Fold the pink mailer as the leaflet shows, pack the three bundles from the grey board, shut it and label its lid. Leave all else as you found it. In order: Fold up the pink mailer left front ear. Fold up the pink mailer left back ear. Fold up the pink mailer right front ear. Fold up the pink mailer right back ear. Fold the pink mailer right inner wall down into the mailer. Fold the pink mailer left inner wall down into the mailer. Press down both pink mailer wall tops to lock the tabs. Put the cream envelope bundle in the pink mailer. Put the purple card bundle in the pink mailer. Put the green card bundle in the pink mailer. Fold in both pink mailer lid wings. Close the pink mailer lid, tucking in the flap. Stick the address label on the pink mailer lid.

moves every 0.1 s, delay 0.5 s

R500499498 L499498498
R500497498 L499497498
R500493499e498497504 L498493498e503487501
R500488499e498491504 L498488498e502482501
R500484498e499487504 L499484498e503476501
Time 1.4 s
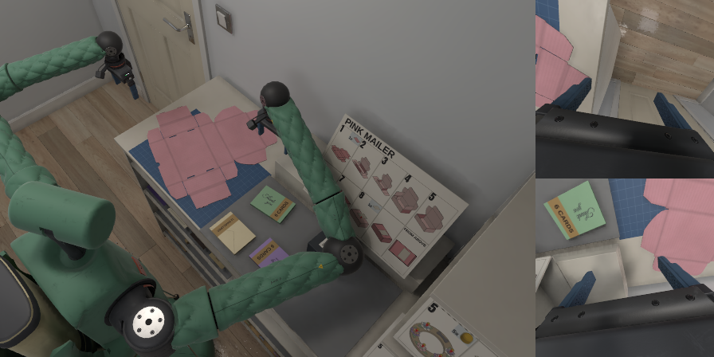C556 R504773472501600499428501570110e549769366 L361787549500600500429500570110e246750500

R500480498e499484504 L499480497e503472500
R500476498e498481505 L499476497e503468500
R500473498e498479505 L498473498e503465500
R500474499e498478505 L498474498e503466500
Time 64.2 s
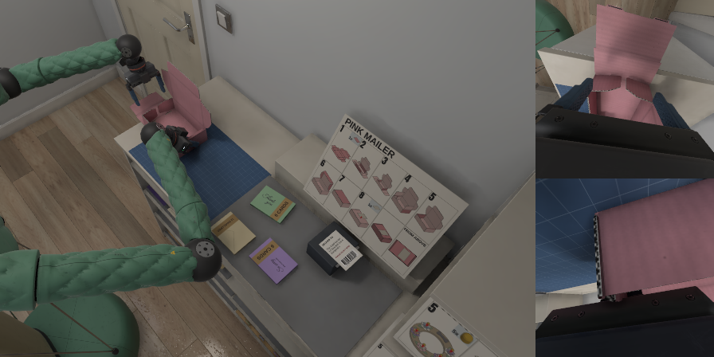C556 R430808501551574543435500576009e449763360 L383794546517597480576500565106e251768540

L514514480
L520503476
L520498477
L518498478
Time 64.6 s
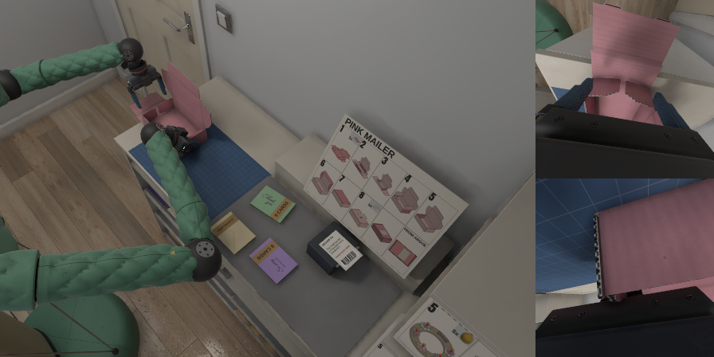C556 R430808501551574543435500576009e449763360 L383799546517597480576500565106e251769540

L513498483
L510498488
L505498494
L501497497
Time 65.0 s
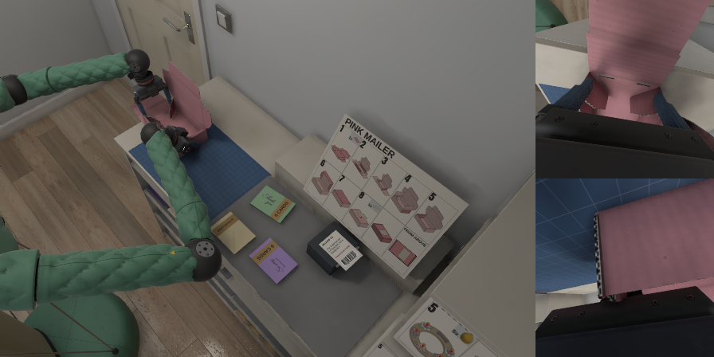C556 R430808501552574543436500577009e449763360 L391804537517597480576500565105e258774537

L496489502
L493481506502500501500e502489505
L491478508506500505500e508482508
L491479509511500510500
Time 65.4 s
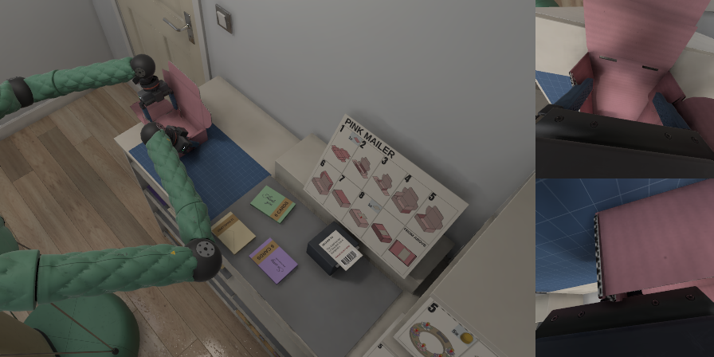C556 R430808501552574543436501577009e449763361 L395804532517597480576500565105e262775536

L489482511512500511500
L487484513511500510500
L485488515507500506500
L487492512503500502500
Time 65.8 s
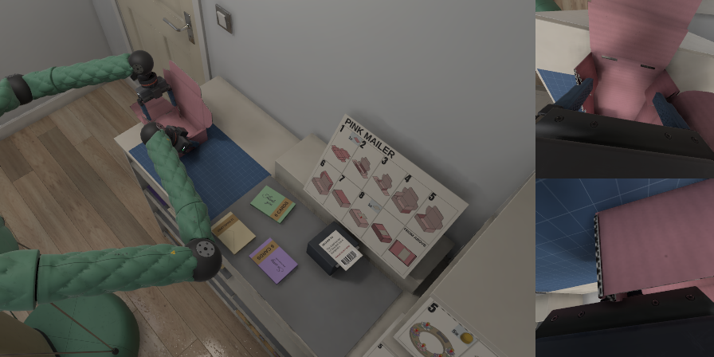C556 R430808501552574543436501577009e449763361 L393799534515597483576500565105e262772537

L492496506
hold
L500499499
hold
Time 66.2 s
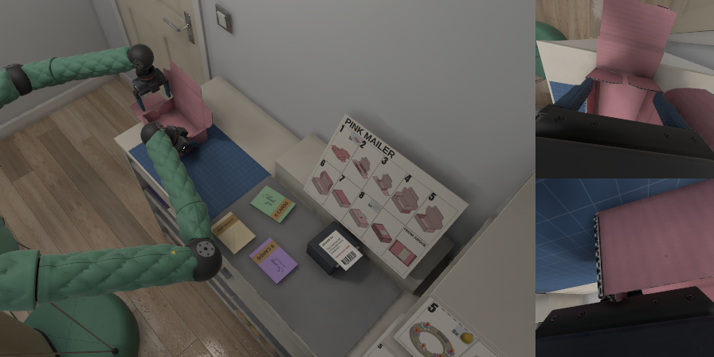C556 R430808501552574543436501577009e449763361 L387792541501600500576500565106e263762542

L499499500500498500460
L494500507500491500460
L487502514500483500460
L481504521500473500460
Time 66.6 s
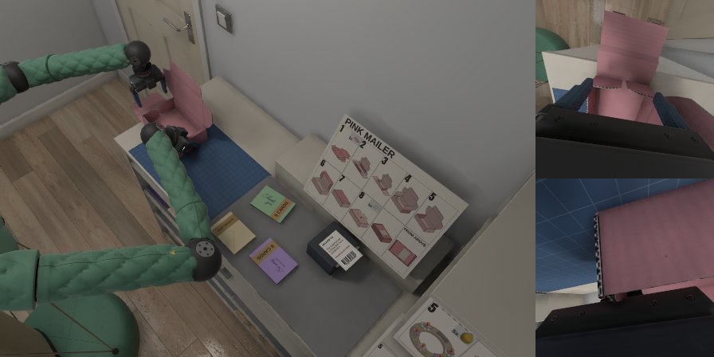C556 R430808501552574543436501577009e449763361 L385791542500600500576500565106e262762542

L478505527499465500460
L478509527497463500460
L481511524496463500460
L483513521494463500476
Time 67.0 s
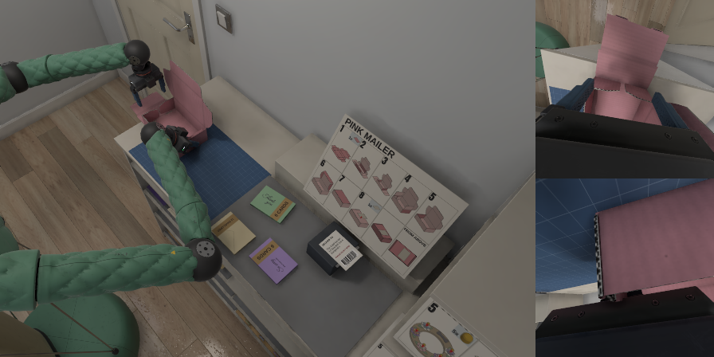C556 R430808501552574543436501577009e449763361 L383792545500600500570500572091e261762542

L485514519493464499500
L486516518492464498500
L487517517491464497500e490513494
L488516517491465498500
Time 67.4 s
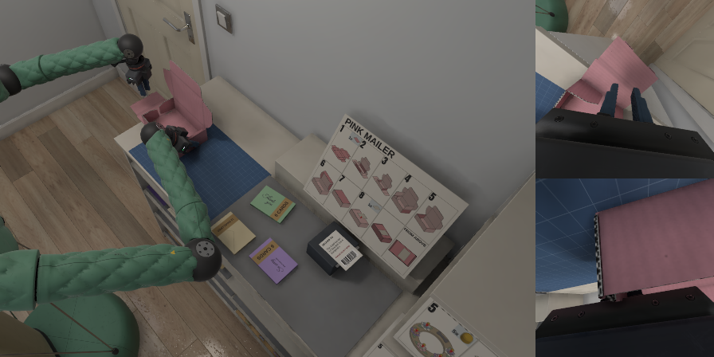C556 R430808501552574543436501577009e449763361 L375795556501600497525503597014e253765542

L489517516491468498500
L496525508492479496500
L503531498493493495500
L508524491495499495500
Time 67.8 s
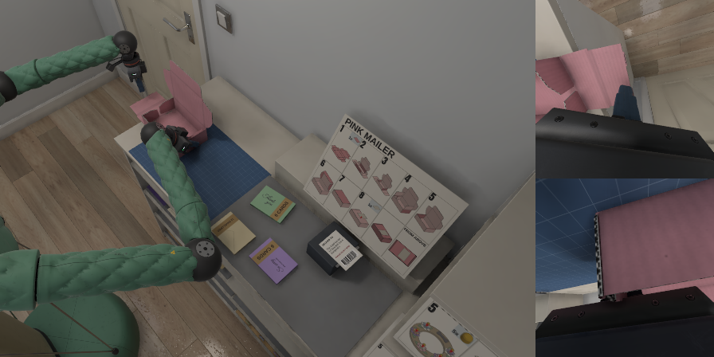C556 R430808501552574543436501577009e449763361 L368804566509599486463517591000e244772539

L509511488497500496500
L508502489498501498500
L506495493498500498500
L504488495497500497500
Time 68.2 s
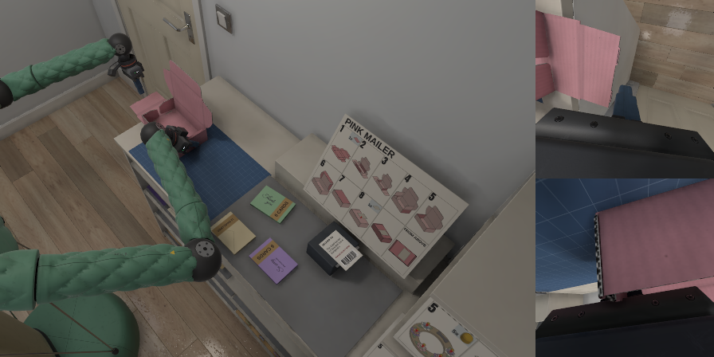C556 R430808501552574543436501577009e449763360 L366815570519595477438530572000e240779535

L502483495496500496500
L504480494494500494500
L506480491492500493500
L509482489492501493500
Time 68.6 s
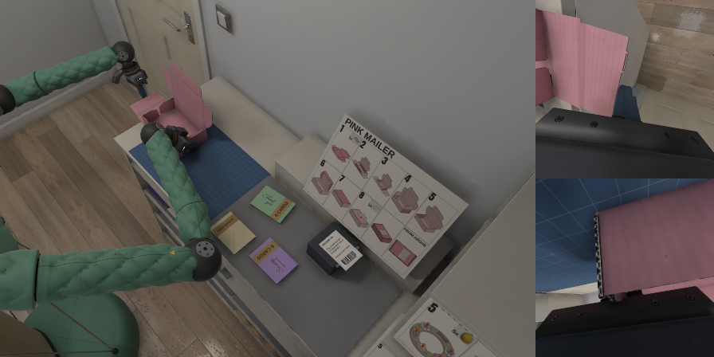C556 R430808501552574543436501577009e449763361 L369817566523593473439536571000e241782533

L511485487493501494500
L512488485494500495500
L512489484496500497500
L515487482499500499500
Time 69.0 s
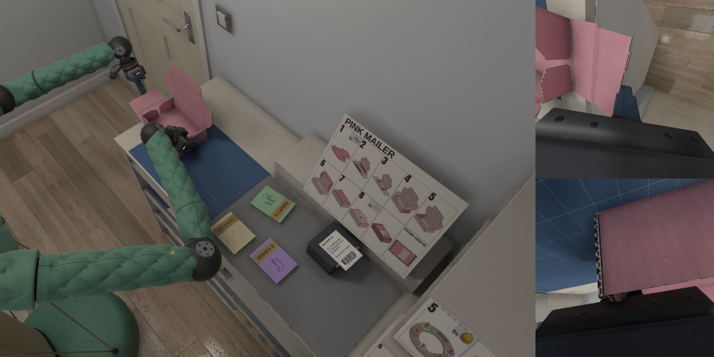C556 R430808501552574543436501577009e449763360 L371810565531588465442547567000e240782533

L518485480503500502500
L519484477506500505500
L520483475507500506500
L518483477509500507500
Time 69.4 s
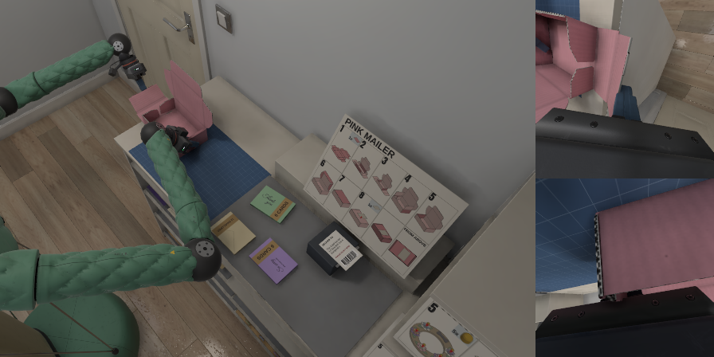C556 R430808501552574542436501577009e449763360 L375805561536583457446556563000e242784532

L515485479510501508500
L509491487506501505500
hold
hold
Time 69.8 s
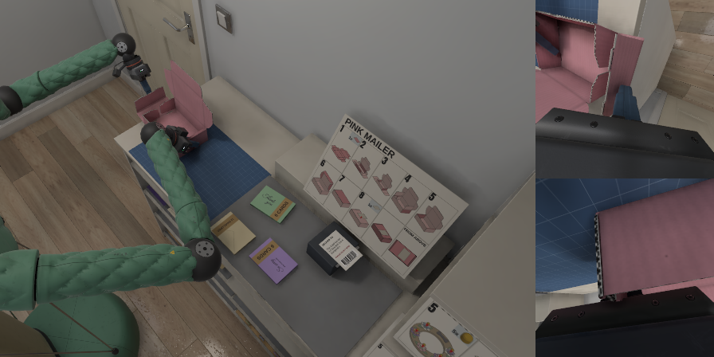C556 R430808501552574542436501577009e449763361 L383798551531587463443548566000e249782533

L500499499500500500500
L501499498501500501540
L502500496504500504540
L505501492508500507540
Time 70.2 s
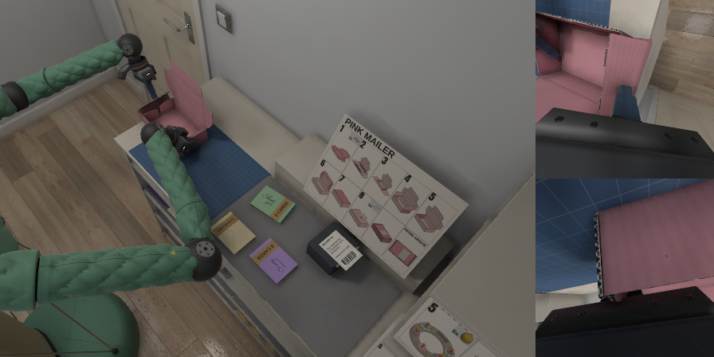C556 R430808501552574542436501577009e449763361 L387794546524593471440538571000e255779534

L511501484510500509540
L515501479511500509523
L512506484514500512500e528485504
L504513493515500513500e522475509
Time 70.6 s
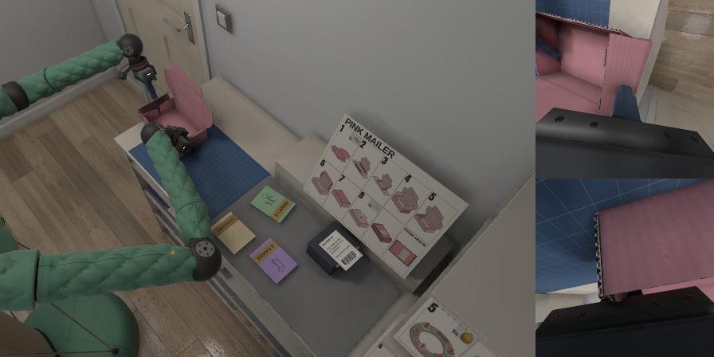C556 R430808501552574542436501577009e449763361 L387795546522594474439534572003e256778535

L499518500510500509500e512484506
L497522503e504501499
L496524502
L497522501
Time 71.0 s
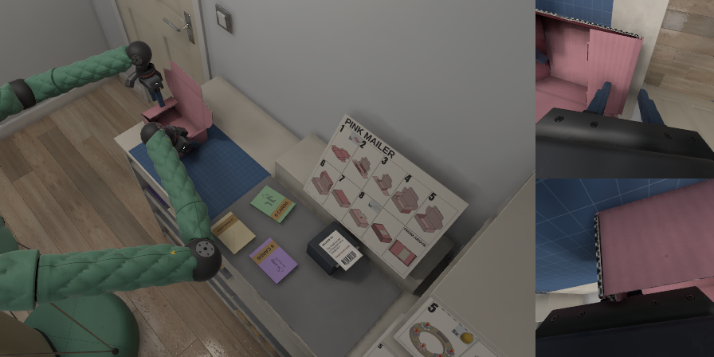C556 R430808501552574543436501577009e449763361 L392797539508599491435512575048e266774536

L498514500
L500505499
L500501499
hold
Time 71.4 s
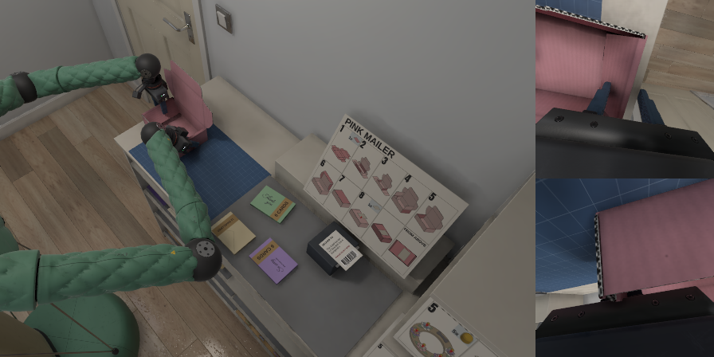C556 R430809501551575542436501577009e449763361 L392806540500600500435500576048e267771537

hold
hold
L499499500500500500460
L500499500500500500460
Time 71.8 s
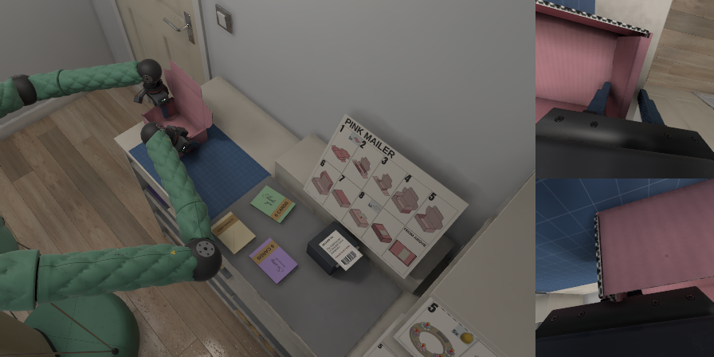C556 R430808501552574543436501577009e449763361 L391810540500600500435500576048e266773537

L500499499501500500460
hold
L498499501501500500471
hold
hold
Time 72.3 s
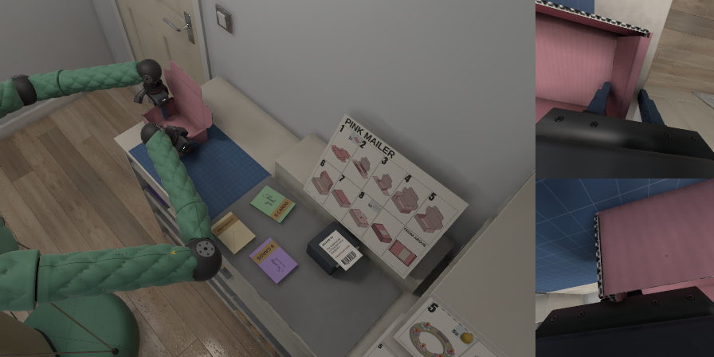C556 R430808501552574543436501577009e449763361 L391810540500600499435501576048e266773536

hold
hold
L500500498500500500500
hold
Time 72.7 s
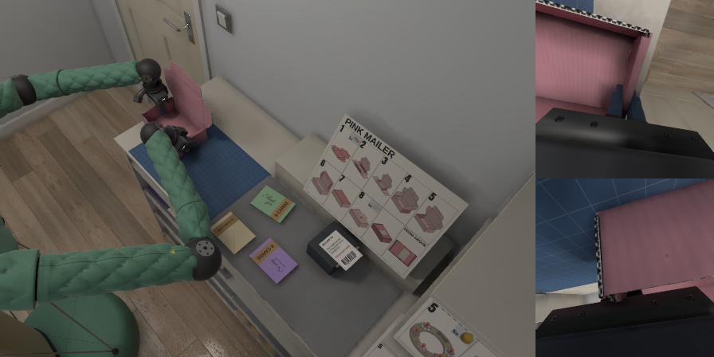C556 R430808501552574542436501577009e449763361 L391810541500600500435500576009e266773537

hold
L503501501510500489507
L506500503519500478500
L506501505524500473500
L506501505524500472500
R502506499 L506502504523500473500
R502508499 L505503503521500476500e470517490
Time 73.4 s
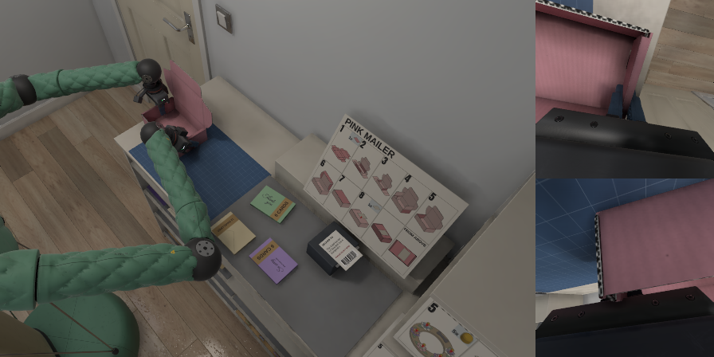C556 R430808501552574543436501577009e449763361 L392810541505600505435500576009e263773537

R502509499 L503506500513500485500
R503511499 L500510498506500494500
R503512498 L501512498
L501514498
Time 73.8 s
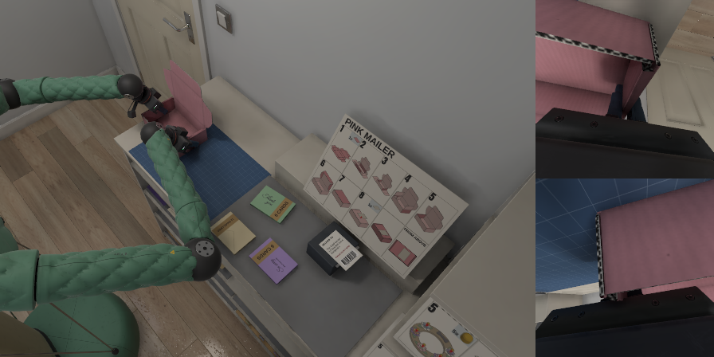C556 R430808501551575543435501576009e449762361 L394809544538587533435500576009e250777536

L500514499
hold
L500513499
hold
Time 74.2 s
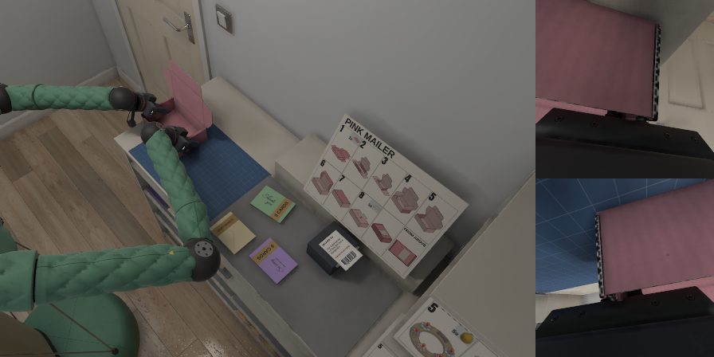C556 R430809501551575543435500576009e449763361 L395809544551573544435500576010e242780534

R502512499503501496540 L500513499502501497517
R502512499503501496540
R502512499503501496540 L501512498
R502512499503501496540
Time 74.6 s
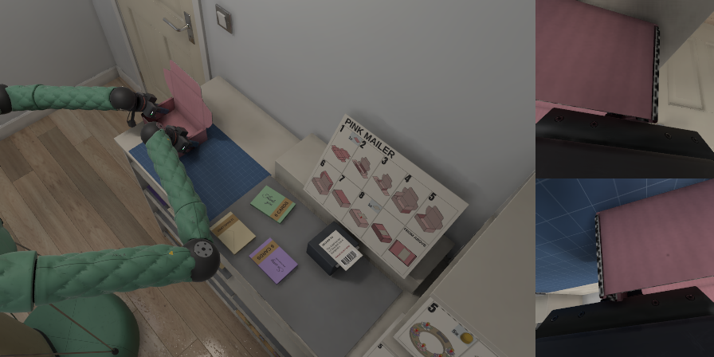C556 R430809501551575543435500576009e449763361 L395809544551574544435500576009e243781534

R502510499503501496540 L501511499
R502510499503501496540 L501511499504500496500
R502511499503501496537
hold
R502510499 L501510500
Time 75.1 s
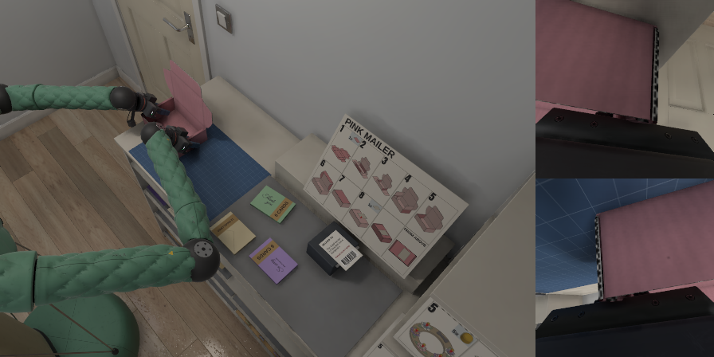C556 R430809501551575543436501576043e449763361 L395810544551575543435501576026e243780534

R502506499 L501506500
R502501499 L501502500
R502497499e500499501 L501498499
R499491497e501496501 L499492496
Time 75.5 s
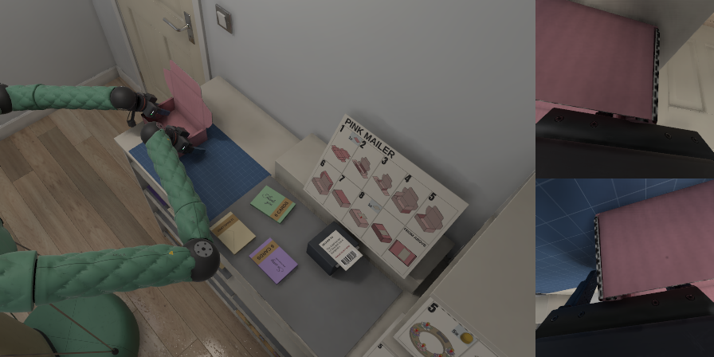C556 R430809501551575542436500577100e449763361 L395810544550575542435500576026e243780534

R486473487e503492499 L487477486
R473455474500499499500e507486494 L474460475502501498500
R474452467494493503500e511478489 L469450479499508500500
R486462467486487508500e513472485 L473451491495516501500
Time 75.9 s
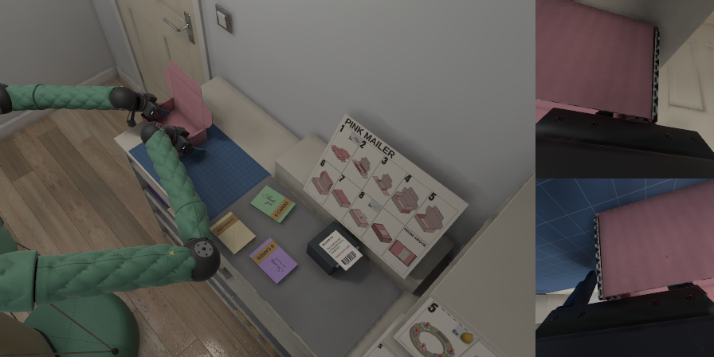C556 R430809501551575542436501577100e449763361 L395810544551575543435500576026e242781534

R501474472481482512500 L482460508492524503500
R512486477478480513500 L491471522490529505500
R518491479477480514500 L495474528488532505500
R518491479478480514500 L495474528488532504500
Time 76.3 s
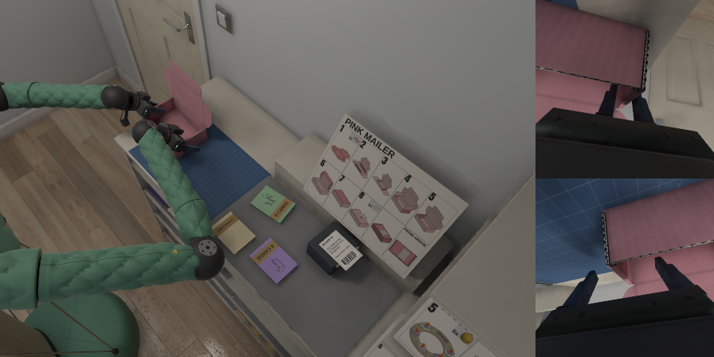C556 R423796495552574543434502576100e453756358 L388798538553573543437500578026e233774537

R520490473479478513500 L498474527491533503500
R523488466480476512500 L503474526493534501500
R527492456485475508500 L510479522497534497500
R532497446491474504500e507489461 L517482522500536494500
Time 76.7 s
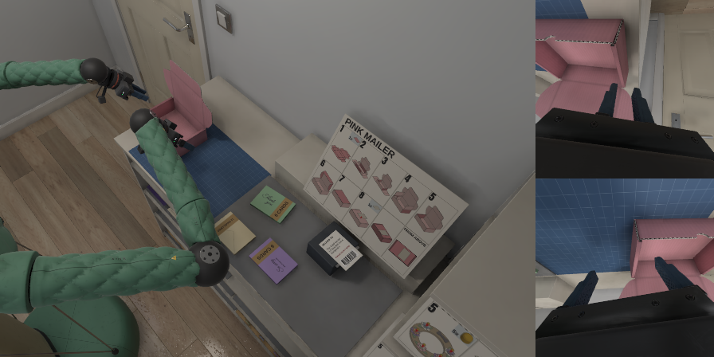C556 R423786484531589532418508557100e457746351 L381784542559579517464507593026e224761541

R534501440496474502500e506491449 L522487519502536492500
R534500440498475501500e503493446 L525490517504533491500
R535501440499476500500e500494444 L520493514504527491500
R535503440500476500500e497494443 L514495510503519493500
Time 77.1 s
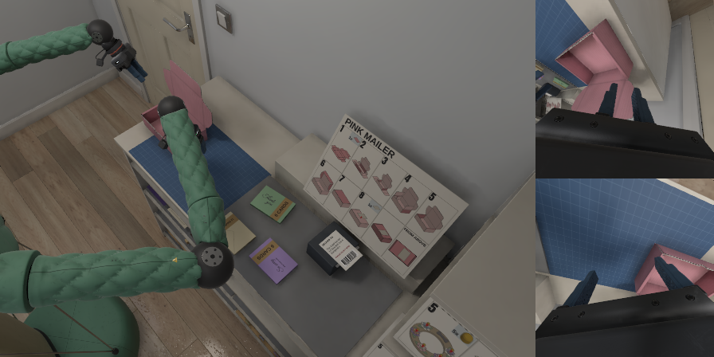C556 R433782471504600505402503520100e460737342 L381772556552581473518521596026e233754545

R533504440500476500500 L506497505502510497500
R533502440500476499500
R529501445500478499500
R522502454499482500500
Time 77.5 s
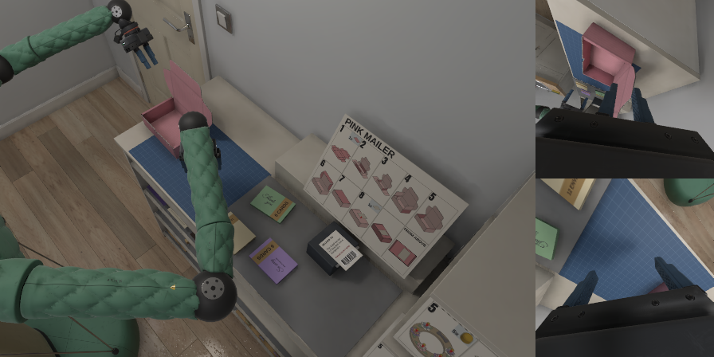C556 R446783449500600500401500485100e462733323 L389768564543576452562514577026e250754546

R515501469499487500500 L500500500
R510499482500492500500
R505499491500496500500
hold
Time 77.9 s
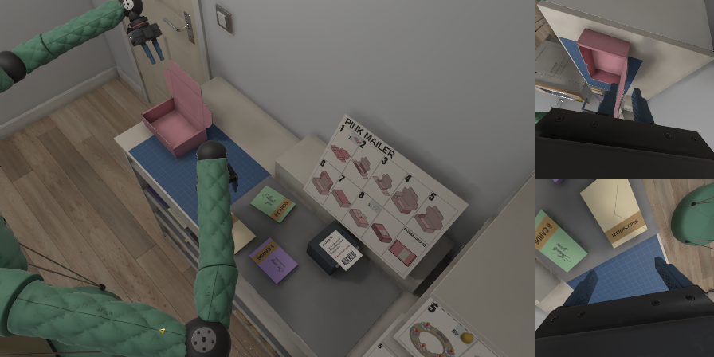C556 R462785419501600501416501446100e457729289 L393766567538575446576508564026e259753546

L498499500
hold
hold
hold
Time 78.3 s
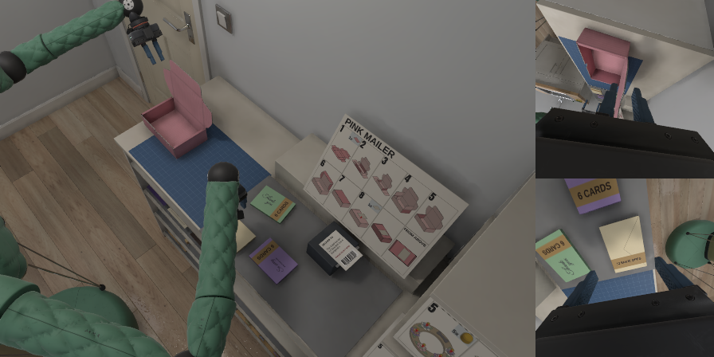C556 R468785407500600501426501433100e454728280 L394767566538575446576508565026e260753545

L498499500
R498498500 L498499501
L498499501
L498499500
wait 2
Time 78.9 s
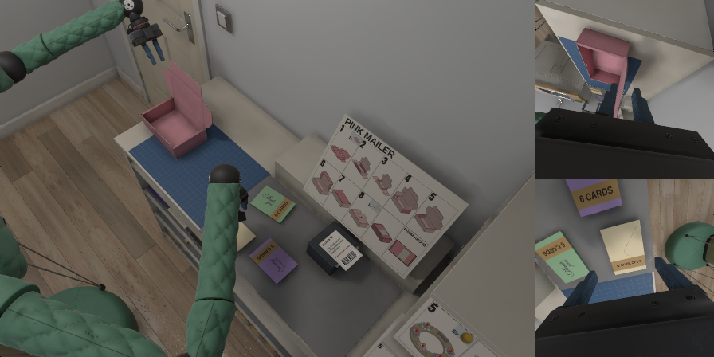C556 R469785407500600501426501432100e454728279 L394767567538575446576508565026e260753545

R499505500500500500510e503500509
R499513500e502504507
R498519500e502508509
R497525499
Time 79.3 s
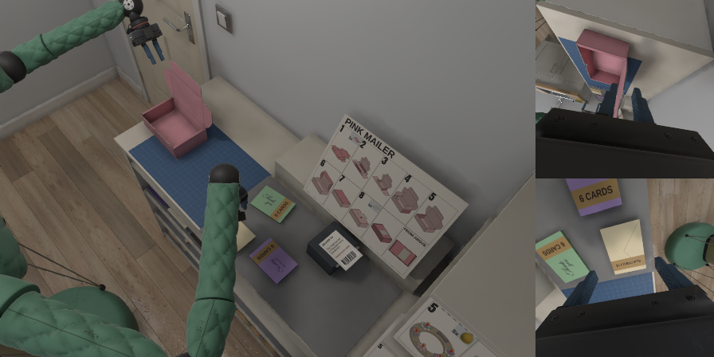C556 R468785407500600501426501432100e454728280 L393767567538575446576508565026e260753545

R497527498
R498527499
R499528500
R499527501
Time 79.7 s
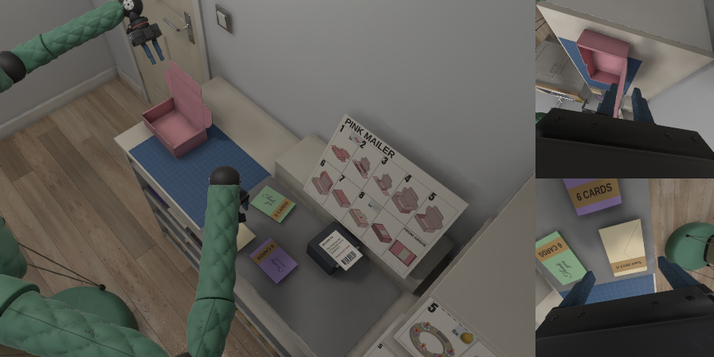C556 R468791407500600500426501432110e454728280 L393767567538575446576508565026e259753545

R499520501
R499514500
R500506499
R499501499
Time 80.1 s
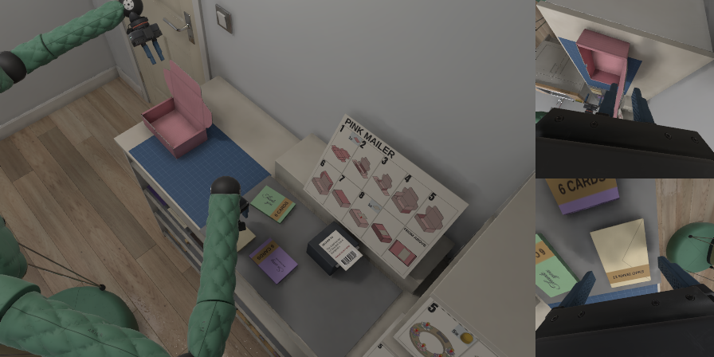C556 R468802407500600500426500432110e454732280 L393767567538575446576508565026e260753545

hold
hold
R499498500500499500470
hold
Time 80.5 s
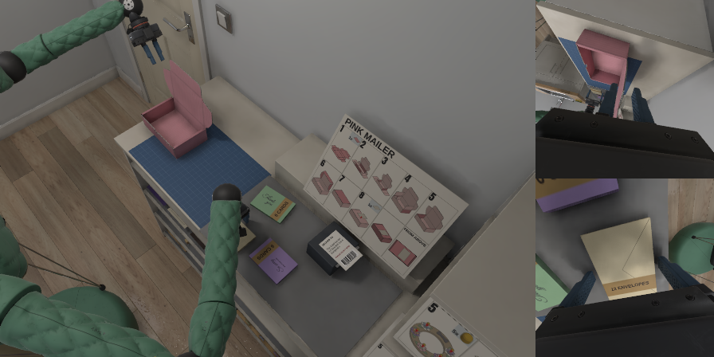C556 R468811407500600500426500432110e454735281 L393767567538575446576508565026e260753545

hold
hold
R499496499
R499482499
R499464500
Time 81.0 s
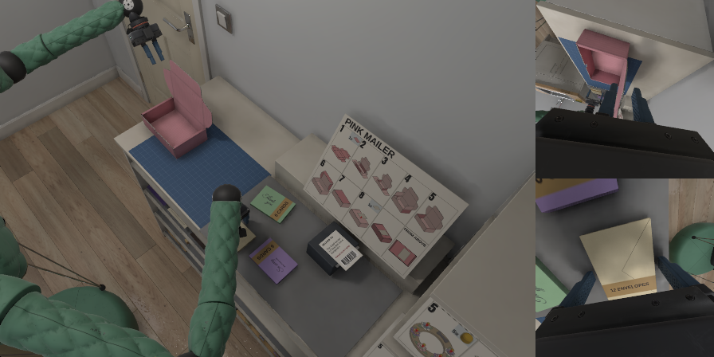C556 R468811407500600500427501432102e454736281 L393767567538575446576508565026e260753545

R496446505e505485508
R492438512e508483517
R482452533500501500500e513491539
R472478554
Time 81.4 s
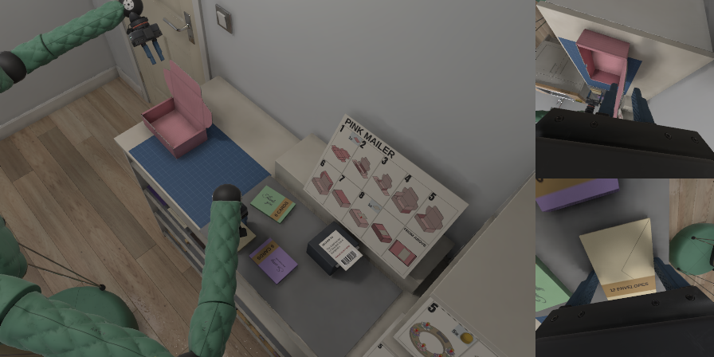C556 R468810407500600500427500432094e454735281 L393767567538575446576508565026e259753545

R468492564499501500500
R467497567
R468499564e507509572
R466500564501501499500e503509574
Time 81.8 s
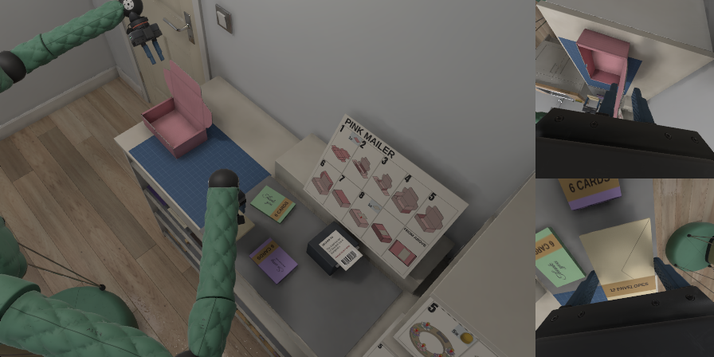C556 R466787411501600501427501432094e456728286 L393767567538575446576508565026e259753545

R466500563e498511575
R467501560e494510572
R467502563e490508574
R467503564501501500500e486508573
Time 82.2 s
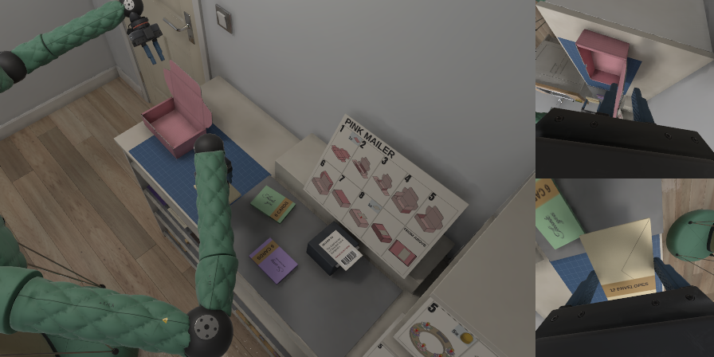C556 R453784439500600500426500433094e462732316 L394767567538575446576508565026e260753545

R463504562e482508572
R461505557e479508567
R460505555e475508565
R459506555e471508566
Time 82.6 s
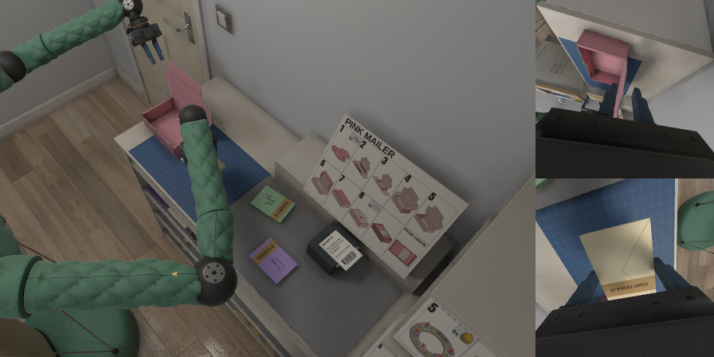C556 R439785468501600500425500434094e460735346 L393767567538575446576508565026e259753545

R465505548501501500500e472507555
R471504541e473505549
R482502527
R489501516
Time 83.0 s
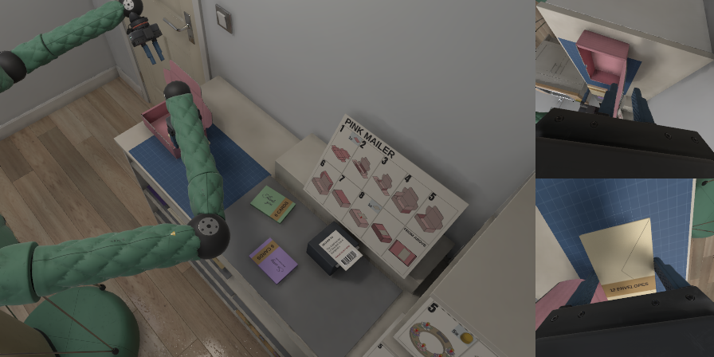C556 R423788496501600500425500434094e452737376 L393767568538575446576508565026e259753545

R495499507
hold
hold
hold
